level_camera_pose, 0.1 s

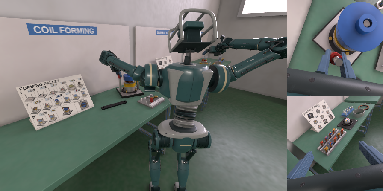R 571 155 1157, -2 47 88, 100 0 3, 110. L -232 399 1272, 24 90 35, 82 0 -57, 23. Base. Camera 599, 1 43 90, 100 -2 0
R643539539498547588600500503110 L442600568524590535582500443023 B500500500

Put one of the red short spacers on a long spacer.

L442600568524590535582500443038
